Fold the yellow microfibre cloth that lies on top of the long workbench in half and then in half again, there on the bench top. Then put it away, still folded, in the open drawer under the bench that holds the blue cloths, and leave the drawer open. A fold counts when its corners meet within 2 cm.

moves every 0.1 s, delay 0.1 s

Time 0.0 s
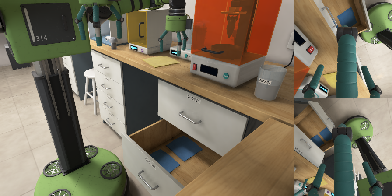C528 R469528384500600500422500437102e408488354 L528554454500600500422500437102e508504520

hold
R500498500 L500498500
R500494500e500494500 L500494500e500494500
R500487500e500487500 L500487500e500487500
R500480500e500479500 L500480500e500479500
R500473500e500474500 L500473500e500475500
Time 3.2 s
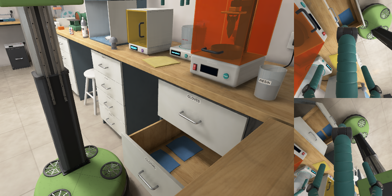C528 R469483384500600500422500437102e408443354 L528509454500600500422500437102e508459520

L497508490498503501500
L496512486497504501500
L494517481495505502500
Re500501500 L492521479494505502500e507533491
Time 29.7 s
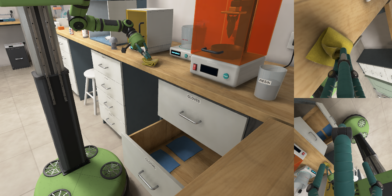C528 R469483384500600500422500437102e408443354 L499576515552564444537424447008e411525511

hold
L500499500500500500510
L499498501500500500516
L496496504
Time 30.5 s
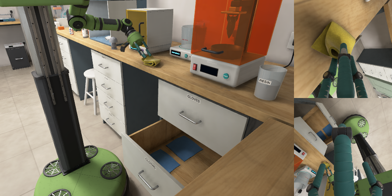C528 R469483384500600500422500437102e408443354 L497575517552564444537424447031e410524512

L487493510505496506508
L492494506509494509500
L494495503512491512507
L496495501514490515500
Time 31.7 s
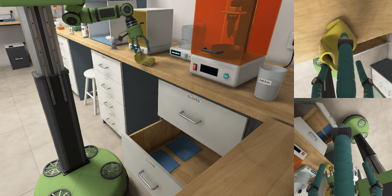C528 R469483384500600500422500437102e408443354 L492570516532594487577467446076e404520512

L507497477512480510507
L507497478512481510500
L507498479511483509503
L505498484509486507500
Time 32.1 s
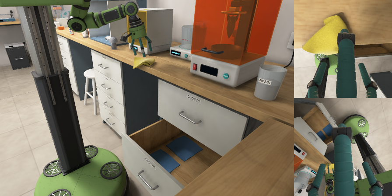C528 R469483384500600500422500437102e408443354 L494569509522597505590482461091e412527509

L503499488506490505500
hold
hold
L500500499501499501500
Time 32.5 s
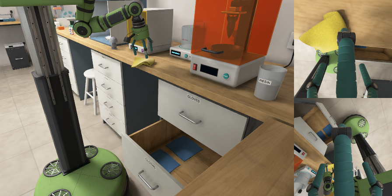C528 R469483384500600500422500437102e408443354 L495569505515598514595489470092e420533506

hold
hold
hold
L501502505498500502488
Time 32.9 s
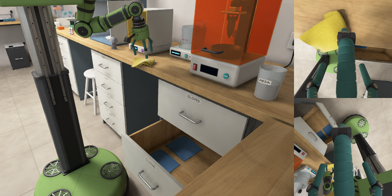C528 R469483384500600500422500437102e408443354 L495569505515598515595490470092e420533506

L503504511495500504463
L505508521492499508500
L507510527490499510467e522497522
L508512527490499510500e522492529
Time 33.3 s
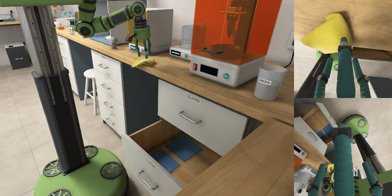C528 R469483384500600500422500437102e408443354 L496571509510599510596493471051e423533508

L507512523491500509500e518488532
L505514516494500506500e511485529
L503517511e504486523
L501519506e500490513
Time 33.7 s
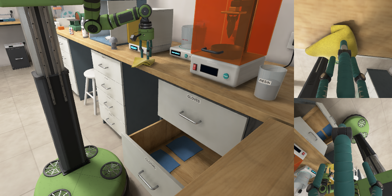C528 R469483384500600500422500437102e408443354 L498575516500600500596500472041e429530517

L500520504
L501515502
L501511501500501500500
L504506499500504500500
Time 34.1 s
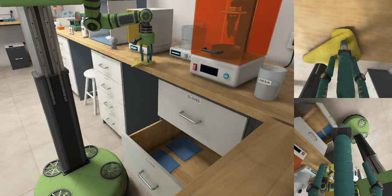C528 R469483384500600500422500437102e408443354 L498580517500600500596500472041e429528520

L508505497500508500500
L513505495500514500500
L518504492500518500500
L520504490500522500500
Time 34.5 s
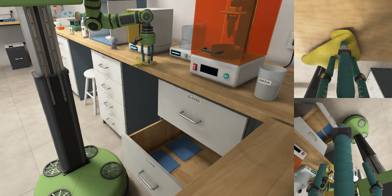C528 R468483384500600500422500437102e408443354 L500580516501600500593499463041e430528521

L521504488500523501500
L520504487500525501500
L518504487500526500500
L516504487499525500500
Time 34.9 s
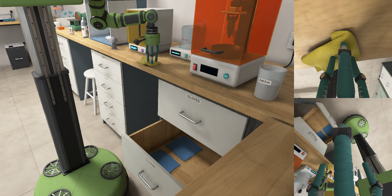C528 R468483384500600500422500437102e408443354 L506580513500600500581500442040e437527524

L514503488499522500500
L511503490499517500500
L508502493500512500500
L504498496
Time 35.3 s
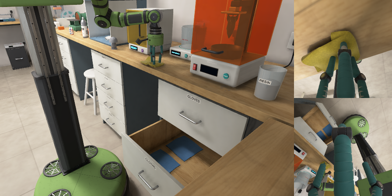C528 R468483384500600500422500437102e408443354 L510580510500600500566499425040e442525527

L502493498
L499484501500500500500
L496476503500497500503
L494476505500490500500
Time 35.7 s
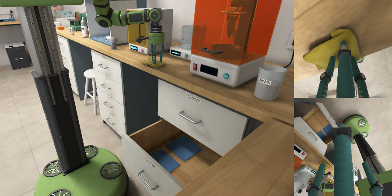C528 R469483384500600500422500437102e408443354 L511578510500600500563500423041e443524528

L492482506500483500504
L491489507500477500500
L491493507500475501503e490502498
L491495508500474501500e490501498
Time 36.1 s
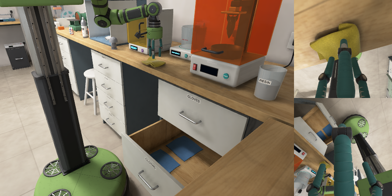C528 R469483384500600500422500437102e408443354 L508572512501600500576499435049e441524527

L490496508500474501503e490497502
L490496509500474500500e488499499
L489497508500474500503e488498501
L489496508500474500500e488499499
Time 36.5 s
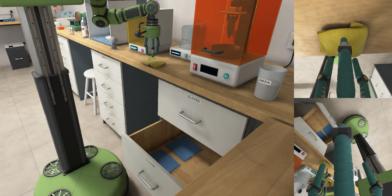C528 R469483384500600500422500437102e408443354 L505570514500600500591500459055e438524527

L489496508500474500500e488498500
L490496508500474500500e489499498
L490497509500474500505e489501496
L491497508500476500500e490498499
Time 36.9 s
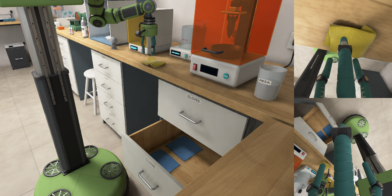C528 R469483384500600500422500437102e408443354 L502569517500600500599500486059e434524527

L492497507500479500500e491495503
L494497505500484500500e494494504
L495498503500489500500
hold
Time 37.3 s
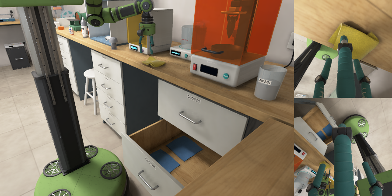C528 R469483384500600500422500437102e408443354 L500568519500600500600500508061e431523527

hold
hold
hold
L500503503500497500493
L499506506500494498479
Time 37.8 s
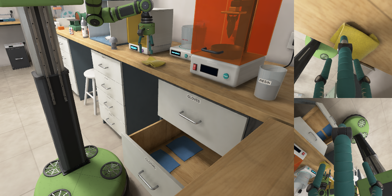C528 R469483384500600500422500437102e408443354 L499568519501600500599500512061e430523527

L498510511501488496500
L496513515501484495484
L496514517502482494500
L496515517501482494493
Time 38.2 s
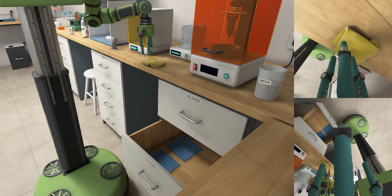C528 R469483384500600500422500437102e408443354 L499570521503600500598497519037e427524525

L496515513501485495500
L497515510501489496500
L499515506
L499516503
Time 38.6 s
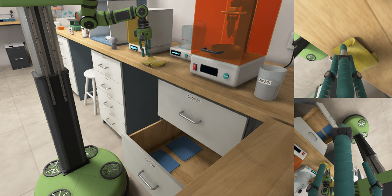C528 R469483384500600500422500437102e408443354 L497575526509600503592491538022e423526520

L500517501
L500517500
L500512500
L500507500500499500504
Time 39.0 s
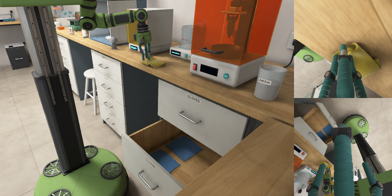C528 R469483384500600500422500437102e408443354 L497580527510599503591490540022e422527518

L500502501500493501500
L500501502500487501505
L501501503499483501500
L502501504499482501505
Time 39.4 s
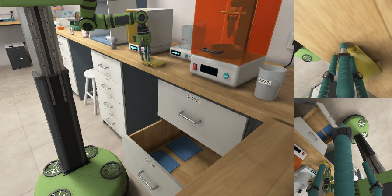C528 R469483384500600500422500437102e408443354 L497582527509600504590490543029e423528517

L502501505499483502500
L502501505499484502504
L502501505500486502500
L501501504500487501500
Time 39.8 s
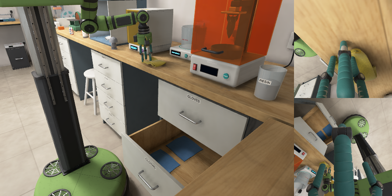C528 R469483384500600500422500437102e408443354 L497582528507600504579492561039e425530515

L501501504500491501500e503501500
L500500502
L500494501
L500486500
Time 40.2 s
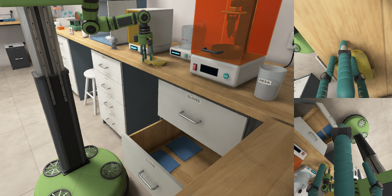C528 R469483384500600500422500437102e408443354 L498582529505600504572493569039e426531514

L500481499500502500500
L501481497500504500504
L500485496500509501500
L500490495500514502506
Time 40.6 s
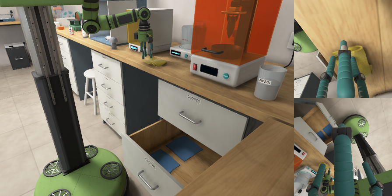C528 R469483384500600500422500437102e408443354 L498577529505600504573493568041e426530516

L500493495499519502500
L501495494499522502503
L500496493499523502500
L501496492499524502503
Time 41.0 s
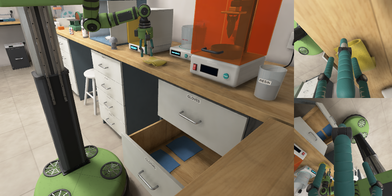C528 R469483384500600500422500437102e408443354 L498574527504600503583495555050e427528519

L500496492499524503500
L500496492499523503500
L500497492499521503500
L500497494499519502503
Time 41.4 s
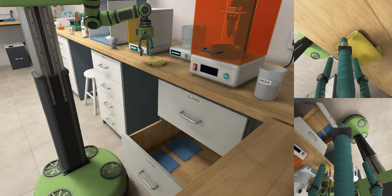C528 R469483384500600500422500437102e408443354 L498573525502600501595498532053e428525523

L500498495499515502500
L500499497499511501500
L500499498
hold
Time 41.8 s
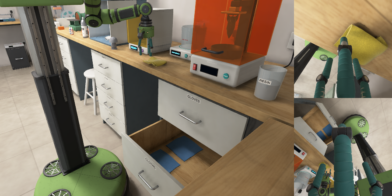C528 R469483384500600500422500437102e408443354 L498572523500600500599500514056e429524525

hold
hold
L501504506498499498497
L502509512496498497500
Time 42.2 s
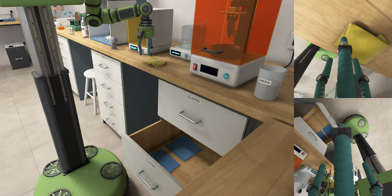C528 R469483384500600500422500437102e408443354 L498572523500600500599500512056e429523526

L502514518494497495500
L502517520493497494500
L502518517
L501519511497499497500
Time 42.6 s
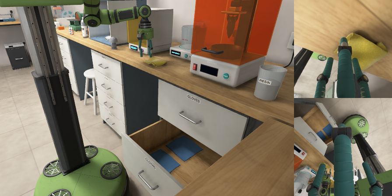C528 R469483384500600500422500437102e408443354 L499576527504600495599497514053e427523525

L500519506499500499497
L500517503500500499497
L500512501
L499507500500500500500
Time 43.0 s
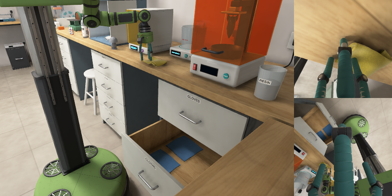C528 R469483384500600500422500437102e408443354 L499582530507599492599495515050e426524524

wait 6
L500503500
L500504500
L500504500500501501500
L501504499500501500491
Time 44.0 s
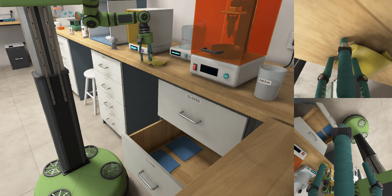C528 R469483384500600500422500437102e408443354 L499583530507599492599494515050e426524523

L502503497
L503503496499501500481
L503503495499500500500
L503504496499500500490
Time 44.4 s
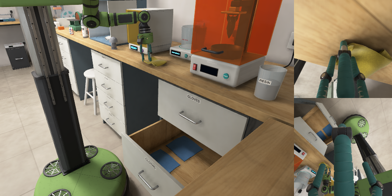C528 R469483384500600500422500437102e408443354 L499582529508599491599493514032e426525523

L504503494499500500490
L504504494499500500490
L505503493499500500490
L505504493499500500491
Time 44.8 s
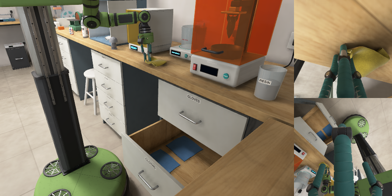C528 R468483384500600500422500437102e408443354 L500582528509599490599493514021e427525523

L505504494499500500492
L503504495499500500494
L502504496499500500494
L501504498499500500495
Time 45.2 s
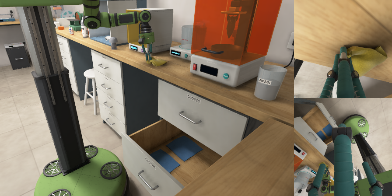C528 R468483384500600500422500437102e408443354 L502582527510599489599492514010e427526522

hold
hold
hold
hold
hold
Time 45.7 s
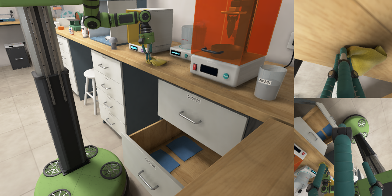C528 R468483384500600500422500437102e408443354 L502582527510599488599492514008e427526522

L502496496497500499500
L505487493495499497500
L508478489493499496500
L511472486493499495500
L513471483493500495500
